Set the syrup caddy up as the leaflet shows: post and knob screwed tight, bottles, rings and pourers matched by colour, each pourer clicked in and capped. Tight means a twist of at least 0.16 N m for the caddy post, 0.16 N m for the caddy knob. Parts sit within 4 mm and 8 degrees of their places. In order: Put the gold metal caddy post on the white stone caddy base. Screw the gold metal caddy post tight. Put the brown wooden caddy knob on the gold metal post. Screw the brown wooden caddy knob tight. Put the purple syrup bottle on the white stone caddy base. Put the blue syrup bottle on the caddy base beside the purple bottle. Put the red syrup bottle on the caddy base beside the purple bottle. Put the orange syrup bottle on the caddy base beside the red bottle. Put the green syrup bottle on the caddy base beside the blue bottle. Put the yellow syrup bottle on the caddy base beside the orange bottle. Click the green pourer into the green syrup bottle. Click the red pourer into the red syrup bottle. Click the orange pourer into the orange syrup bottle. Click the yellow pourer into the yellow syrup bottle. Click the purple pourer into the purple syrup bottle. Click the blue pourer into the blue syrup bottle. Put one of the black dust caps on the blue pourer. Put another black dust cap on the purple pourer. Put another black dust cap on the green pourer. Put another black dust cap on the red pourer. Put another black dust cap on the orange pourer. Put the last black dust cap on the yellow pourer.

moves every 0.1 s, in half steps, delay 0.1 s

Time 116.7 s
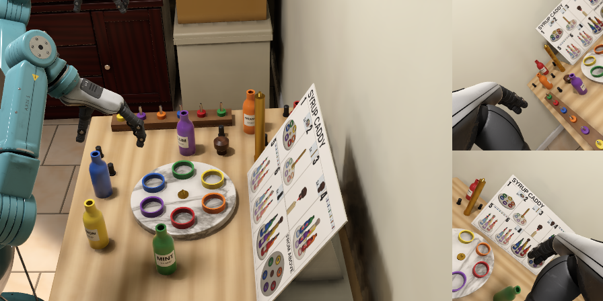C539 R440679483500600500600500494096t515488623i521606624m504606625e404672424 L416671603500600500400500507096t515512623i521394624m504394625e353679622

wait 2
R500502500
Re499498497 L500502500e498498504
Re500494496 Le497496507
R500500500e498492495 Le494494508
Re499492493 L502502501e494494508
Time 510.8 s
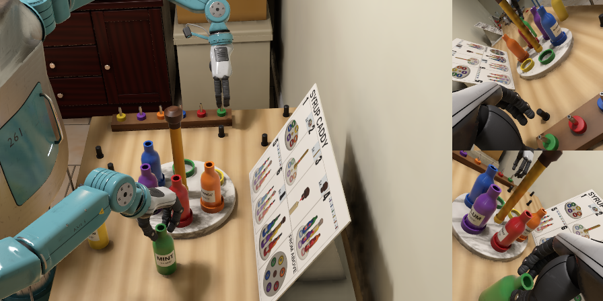C539 R461724463501600499567500574019t515530624i524563625m506563625e403668386 L489733591500600500485500599047t515484624i524422626m506422625e426657629

Rt500499500i500496500m500495500
Ri500498500m500498500
Rt500508498i500498499m500498499
Rt501517495i499496498m500496497
Rt502522493i499493497m500493496
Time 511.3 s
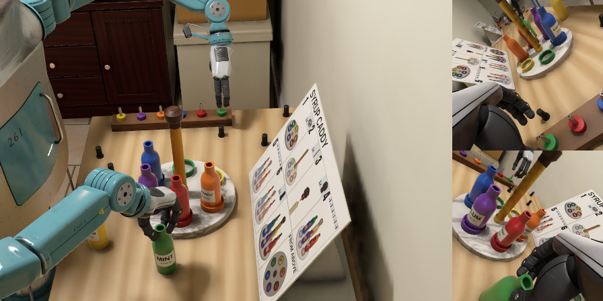C539 R461724463501600499567500574017t515529624i524561625m506561625e403668386 L489733591500600500485500599047t515484624i524422626m506422625e426657629

Rt502519494m499491496
Ri499492498m499490496
hold
Rt501511497i499495499m500492497
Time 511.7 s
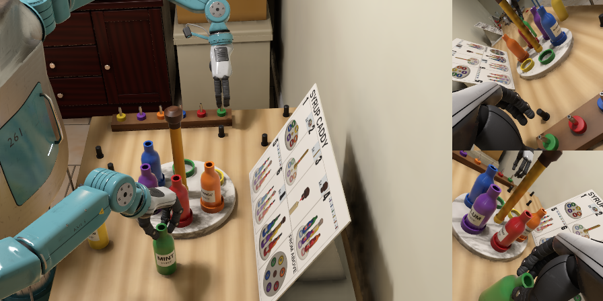C539 R461724463501600499567500574014t515533624i524561625m506563625e403668386 L489733591500600500485500599047t515484624i524422626m506422625e426657629

R500498500
R500494500
R500488500m500493497
R499480502e503484499
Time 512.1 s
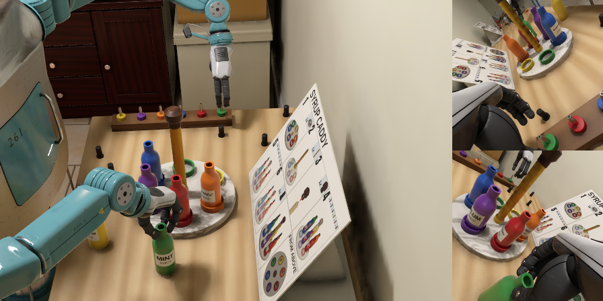C539 R461723463501600499567500574015t515532624i524562625m506562625e403668386 L489733591500600500485500599047t515484624i524422626m506422625e426657629

R497470503
R497458503
R497448503t501514496i498493498m500492497
R497440505t501516495i498492497m500491496
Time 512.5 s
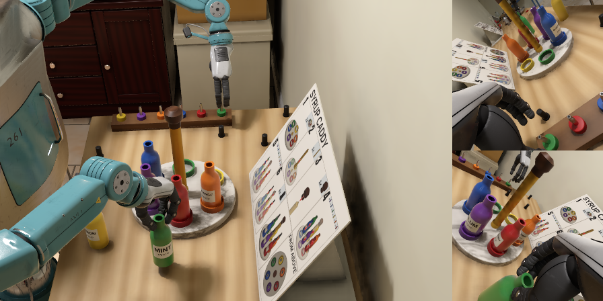C539 R460717464501600499567500574015t515532624i524562625m506562625e403665386 L489733591500600500485500599047t515484624i524422626m506422625e426657628

R497434507t502518494i498491497m499490496
R496432509
R493432510500502500500i499492497
R490434513e507462503
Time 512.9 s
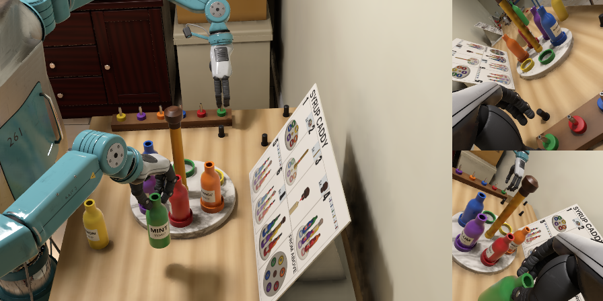C539 R459703465501600499567500574014t515532624i523561625m506562625e404659385 L489733591500600500485500599047t515484624i524422626m506422625e426657628

R486436520502502501500
R486438531502504501500
R482448544499506502500
R478458556499508502500
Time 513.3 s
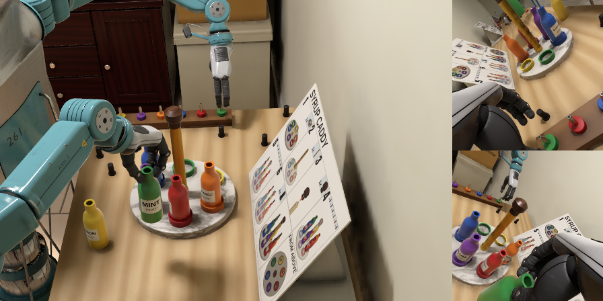C539 R456688472500600500569500572014t515532624i524561625m506562625e408650389 L489733591500600500485500599047t515484624i524422626m506422625e426656628

R477468564500510500500
R475474568501512498500
R475480572500512500500
R478484576500514500500e547468566
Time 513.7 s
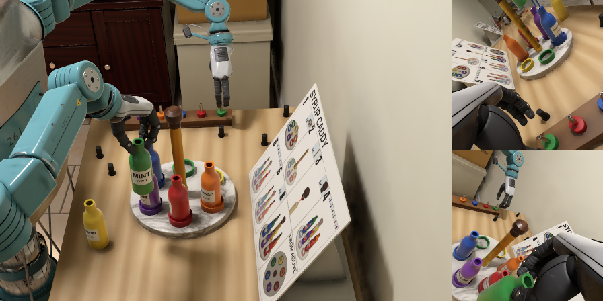C539 R451683484501600500574500567014t515532624i524561625m506562625e415646395 L489733591500600500485500599047t515484624i524422626m506422625e426656628

R484488578500516500500
R487492580500520500500
R492496580500522500500
R496498580501524498500
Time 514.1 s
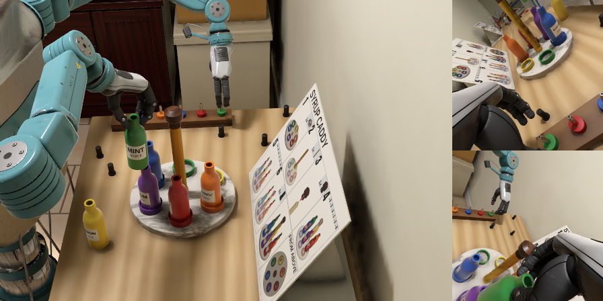C539 R448681501500600499583501556014t515532624i524561625m506562625e425640411 L489733591500600500485500599047t515484624i524422626m506422625e426656628

R499498579501524498500e527472594
R501496578500526500500
R509496575500526500500
R517500567501524498500e503472589
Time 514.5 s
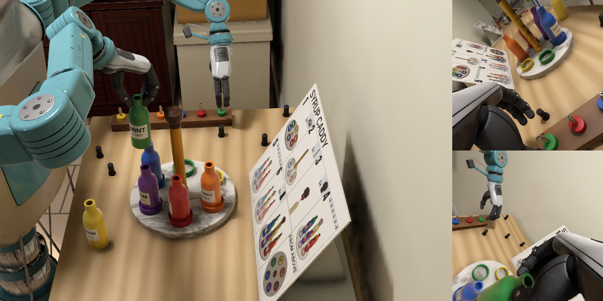C539 R449681520500600499592501538014t515532624i524561625m506562625e432634436 L489733592500600500485500599047t515484624i524422626m506422625e426657628

R529502557500524496500e495466577
R539500544500522496500 L500500500
R547500537500520496500
R549502532498520495500
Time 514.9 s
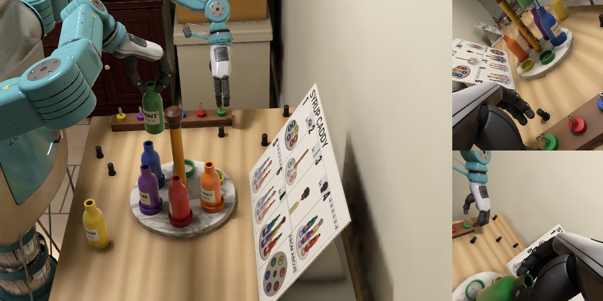C539 R456681529502600498597499524014t515532624i524561625m506562625e432630448 L489733592500600500485500599047t515484624i524422626m506422625e426656628

R548508529498520495500
R543520526498518495500
R532534521499512497500
R517548510501506498500
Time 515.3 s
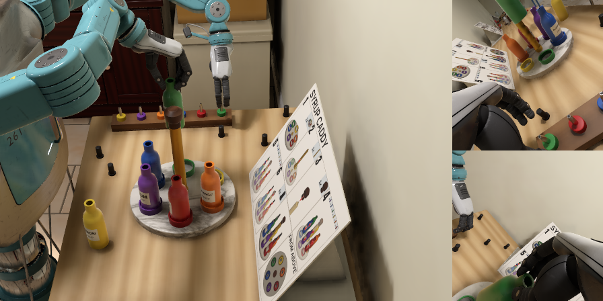C539 R466684535504600496599497511014t515532624i524561625m506562625e431632459 L489733592500600500485500599047t515484624i524422626m506422625e426656628

R506558501e511546505
R502562496e513564500 Le500498500
R501560498t501517494e512576499
R498556499e507576499
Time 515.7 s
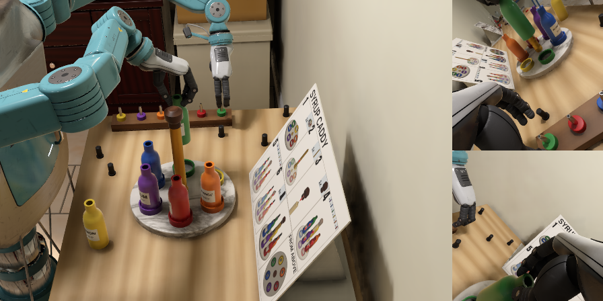C539 R467696535504600496600496509014t515532624i524561625m506562625e433641461 L489732592500600500485500599047t515484624i524422626m506422625e426657629

R496558498e504574500
R501552498e500564500
R501544498e497552501
R500534500
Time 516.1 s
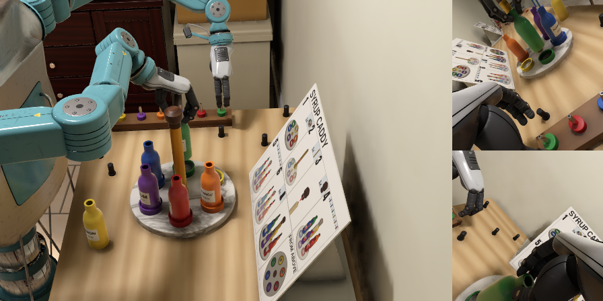C539 R467708535504600496600496509014t515533624i524561625m506562625e434656461 L489733592500600500485500599047t515484624i524422626m506422625e426656628

R500526500e497526503
R500516500500502500500
R500508500
hold
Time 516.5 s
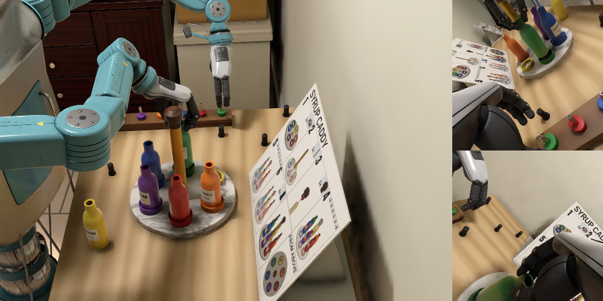C539 R467713535504600496600496508014t515533624i524561625m506562625e433662461 L489733592500600500485500599047t515484624i524422626m506422625e426656628

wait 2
R500500500
R500504500
R499508502497500501500
R499510502e498518504
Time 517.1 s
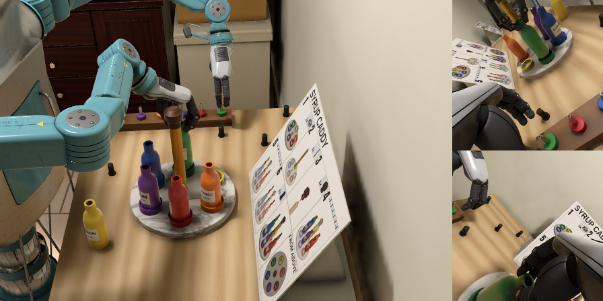C539 R467713535504600496600496508014t515533624i524561625m506562625e433663461 L489733592500600500485500599047t515484624i524422626m506422625e426656628

R500510500
R501512498e496524498
R501512498
R500514500
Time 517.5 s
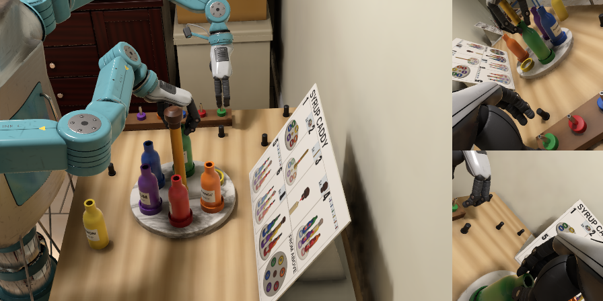C539 R467716535504600495600497508014t515533624i524561625m506562625e433667461 L489733592500600500485500599047t515484624i524422626m506422625e426656628

R501514503
R501512503t500516495m500490495
R500508500
R501506498e498514499
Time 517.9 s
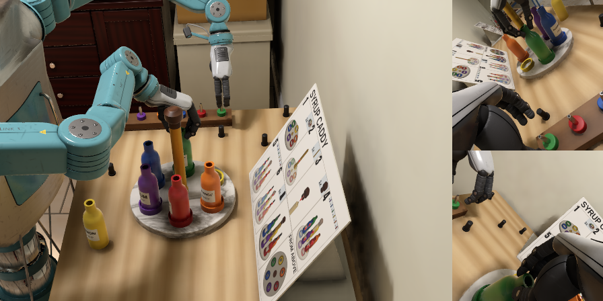C539 R467719535504600495600497508014t515533624i524561625m506562625e432669462 L489733592500600500485500599047t515484624i524422626m506422625e426656628

hold
hold
hold
R500502500t501513496i499495499m500492497
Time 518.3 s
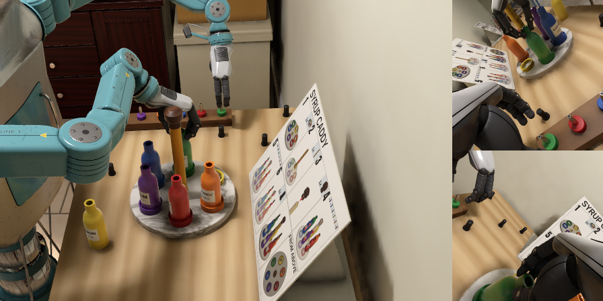C539 R467719535504600495600496508014t515532624i524560625m506562625e432671462 L489733592500600500485500599047t515484624i524422626m506422625e426656628

Rt500504499i500498500m500497499
Rt500499500i500501500m500501500
Rt500499500m500501500
Rt500499500i500502500m500502500
Rt500498500i500503500m500503500
Rt500494500i500507500m500506500
Rt500487500i500512500m500511500
Ri500511500m500510500
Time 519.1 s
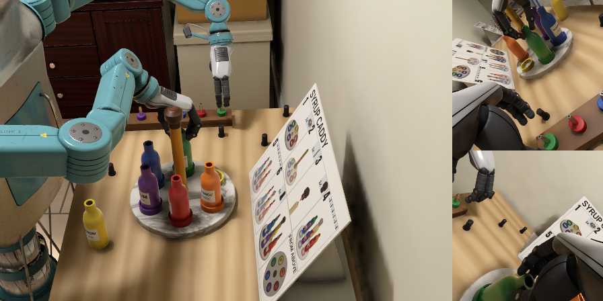C539 R467720535504600495600496508022t515528624i524565625m506566625e432671462 L489733592500600500485500599047t515484624i524422626m506422625e426656628

Rt501493500
Rm501503500
hold
hold
Ri500501501
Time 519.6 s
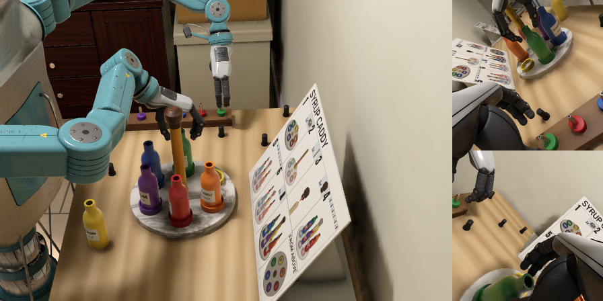C539 R467720535504600495600496508044t515517624i524576626m507576625e432671462 L489733592500600500485500599047t515484624i524422626m506422625e426656628

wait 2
R500494500
R500486500502500501500
R501474498503500503500
R499462497503500503500t500499500i500501500m500501500
R496452498505498504500
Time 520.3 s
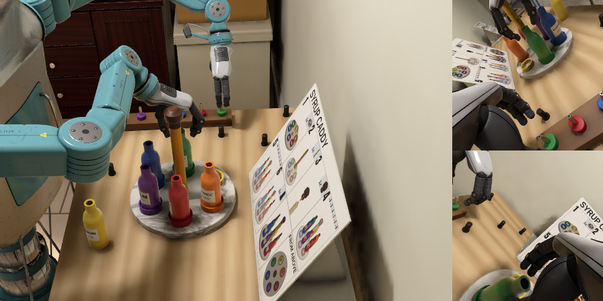C539 R467716535503600496600498508044t515517624i524576626m507576625e433669461 L489733592500600500485500599047t515484624i524422626m506422625e426656628

R491448496505494504500e509464485
R473454487503486503500e512456468
R450466479502478501500
R434478472502470501500e507480446
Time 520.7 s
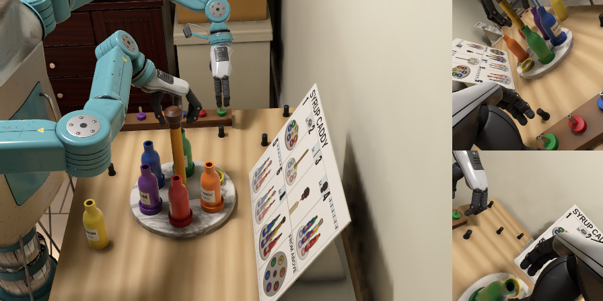C539 R463706533501600499599499515046t515516624i524577626m507577625e435662454 L489733592500600500485500599047t515484624i524422626m506422625e426657628

R431484468499466502500e507468442
R438488463499466502500
R450494459499466502500t500499500m500501500
R462498454499464502500e495496429
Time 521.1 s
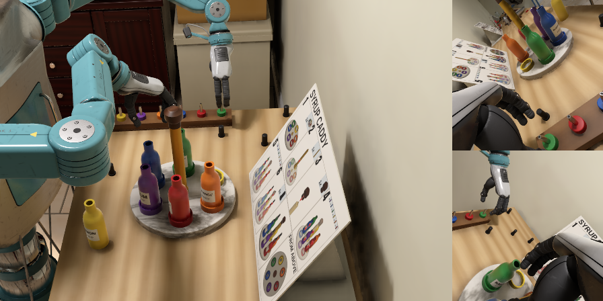C539 R450702527501600500592499538046t515516624i524577626m507577625e435658442 L489733592500600500485500599047t515484624i524422626m506422625e426657628

R471502449499464502500i500501500
R473504448499466502500
R475504449499466502500t500499500m500501500
R477502450500466500500
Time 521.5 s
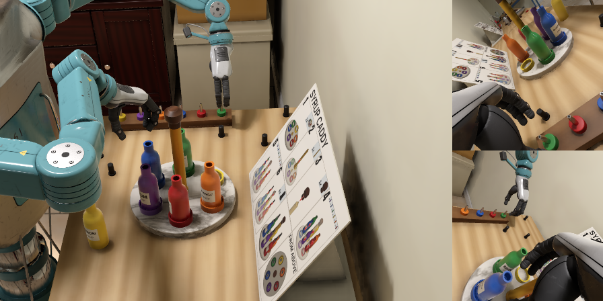C539 R443703517501600500581500558047t515516624i524578626m507578625e433658429 L489733591500600500485500599047t515484624i524422626m506422625e426657628

R477502450500466500500i500501500
R476502452499466502500
R476504452499464502500e467494432
R474506451499464502500
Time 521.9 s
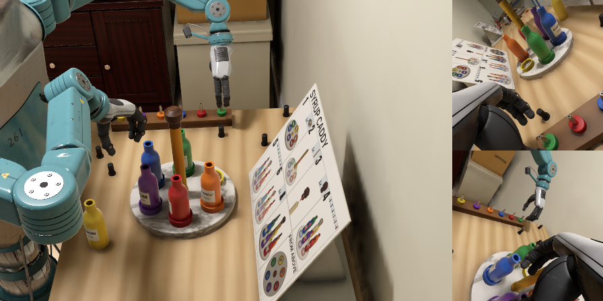C539 R438703507501600500564500577049t515515624i524579626m507579625e428659414 L489733591500600500485500599047t515484624i524422626m506422625e426657628

R471506449500466500500
R467510447500466500500
R464514448499466502500
R465516451499466502500
